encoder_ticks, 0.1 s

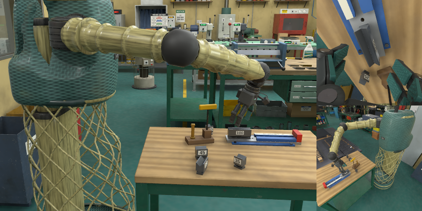R joints 88 29 75 84 108 76 80, 774 -53 104, -25 15 -95, -49 -87 -1, 88. Torso joints 786. Base. Camera 632 -1389 563, -16 94 -29, 99 17 -1
3050,2382,2901,3009,3272,2910,2959,88,786,0,0,2048

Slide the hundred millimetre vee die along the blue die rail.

3062,2371,2884,3024,3228,2911,2906,84,786,0,0,2048
